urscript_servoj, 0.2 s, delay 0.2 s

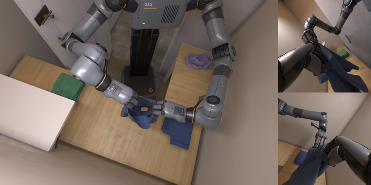R joints 25 52 2 121 88 -77 -3, 539 -178 1293, 6 35 -93, 62 72 31, 0, tips 17 45 120, 24 57 125, 6 56 124, -13 51 121. L joints 64 28 -36 70 118 -82 -65, 578 -58 1223, -17 -44 -88, 31 83 -47, 9, tips 17 -35 123, 25 -60 125, 6 -61 124, -14 -60 121. Torso joints 834. Base. Camera 718 -217 1887, -32 11 -94, 11 99 8
servoj([0.4353, 0.9065, 0.0345, 2.1190, 1.5388, -1.3360, -0.0562]) # right
rq_move(255) # right
set_thumb([0.017, 0.045, 0.120]) # right
set_index([0.024, 0.057, 0.125]) # right
set_middle([0.006, 0.056, 0.124]) # right
set_ring([-0.013, 0.051, 0.121]) # right
servoj([1.1098, 0.4817, -0.6293, 1.2237, 2.0548, -1.4262, -1.1271]) # left
rq_move(230) # left
set_thumb([0.017, -0.035, 0.123]) # left
set_index([0.025, -0.060, 0.125]) # left
set_middle([0.006, -0.061, 0.124]) # left
set_ring([-0.014, -0.060, 0.121]) # left
set_torso([0.834])
set_base([0.000, 0.000, 0.0000])

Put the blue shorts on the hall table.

servoj([0.4352, 0.9066, 0.0355, 2.1192, 1.5398, -1.3363, -0.0561]) # right
set_thumb([0.021, 0.069, 0.107]) # right
set_index([0.022, 0.037, 0.116]) # right
set_middle([0.006, 0.049, 0.120]) # right
set_ring([-0.013, 0.052, 0.121]) # right
rq_move(205) # left
set_thumb([0.017, -0.028, 0.124]) # left
set_index([0.025, -0.065, 0.124]) # left
set_middle([0.006, -0.065, 0.124]) # left
set_ring([-0.014, -0.065, 0.121]) # left
set_base([0.000, 0.000, 0.0001])
